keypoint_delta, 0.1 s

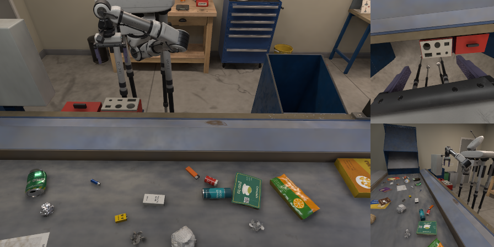R -334 505 1013, 0 100 0, -99 0 -14, 110. Base. Camera 1756, 1 67 75, 100 -1 0

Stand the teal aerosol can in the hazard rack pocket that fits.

R500500500 B506521497
